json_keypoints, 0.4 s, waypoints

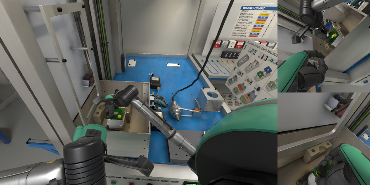R 523 -195 980, 12 20 -97, 98 -15 9, 14, tips 15 26 125, 15 68 126, 7 43 73, -10 41 64, -22 40 58. L 319 -63 1072, 26 25 -93, -83 55 -9, 0, tips 33 -78 95, 29 -110 121, 5 -40 64, -10 -37 59, -22 -38 54. Base. Head -36 36. Camera 83 -51 1438, 65 -47 -60, -58 -81 2
{"right": {"points": [508.4, -218.3, 1097.2, 506.4, -192.2, 978.8, 540.1, -197.5, 982.1], "thumb": [15.4, 26.1, 124.5], "index": [15.2, 67.7, 125.5], "middle": [6.7, 42.9, 72.9], "ring": [-9.9, 41.0, 64.0], "little": [-21.7, 39.5, 58.4]}, "left": {"points": [287.9, -92.2, 1184.4, 311.0, -57.1, 1071.5, 327.6, -68.1, 1073.3], "thumb": [32.6, -77.6, 94.6], "index": [28.7, -109.6, 121.3], "middle": [5.4, -40.3, 64.3], "ring": [-9.7, -37.4, 58.9], "little": [-22.2, -37.8, 54.0]}, "base": [0.0, 0.0, 0.000], "head": [-0.621, 0.620]}

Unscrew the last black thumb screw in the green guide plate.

{"right": {"points": [484.2, -230.3, 1087.4, 508.7, -186.2, 977.1, 535.3, -207.4, 979.9], "thumb": [15.3, 26.2, 124.5], "index": [15.1, 67.2, 125.5], "middle": [5.7, 43.9, 74.3], "ring": [-9.8, 39.9, 65.6], "little": [-21.4, 39.5, 58.5]}, "left": {"points": [287.6, -92.1, 1184.5, 310.7, -57.1, 1071.7, 327.4, -68.0, 1073.4], "thumb": [32.8, -77.9, 95.0], "index": [29.3, -109.0, 121.3], "middle": [5.4, -40.3, 64.2], "ring": [-9.5, -37.6, 59.6], "little": [-22.1, -37.8, 54.0]}, "base": [0.0, 0.1, 0.000]}
